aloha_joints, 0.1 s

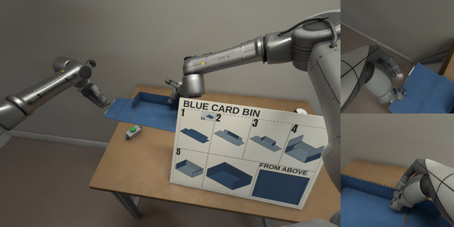R joints 89 49 -102 94 -133 43 -53, 702 -98 887, 16 46 -87, 91 -41 -5, 0, tips 19 45 120, 19 59 122, 7 48 68, -11 47 59. L joints 61 43 -55 71 76 -76 80, 756 221 862, -30 -58 -75, -66 -45 61, 36, tips 14 -24 134, 25 -76 135, 6 -77 135, -11 -77 131. Torso joints 708. Base. Head -9 47. Camera 133 -11 1406, 67 -10 -73, -15 -99 0
[1.061, 0.746, -0.964, 1.239, 1.331, -1.319, 1.403, 0.35, 0.014, -0.024, 0.134, 0.025, -0.076, 0.135, 0.006, -0.077, 0.135, -0.011, -0.077, 0.131, 1.555, 0.850, -1.777, 1.647, -2.329, 0.752, -0.927, 0.00, 0.019, 0.045, 0.120, 0.019, 0.059, 0.122, 0.007, 0.048, 0.068, -0.011, 0.047, 0.059, 0.708, 0.000, 0.000, 0.000, -0.151, 0.820]

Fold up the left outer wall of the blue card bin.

[1.078, 0.695, -0.966, 1.075, 1.368, -1.341, 1.374, 0.33, 0.014, -0.025, 0.134, 0.025, -0.077, 0.135, 0.006, -0.077, 0.135, -0.011, -0.078, 0.131, 1.534, 0.842, -1.773, 1.641, -2.353, 0.748, -0.906, 0.00, 0.021, 0.068, 0.109, 0.024, 0.037, 0.106, 0.007, 0.047, 0.069, -0.011, 0.047, 0.060, 0.707, 0.000, 0.000, 0.000, -0.150, 0.819]
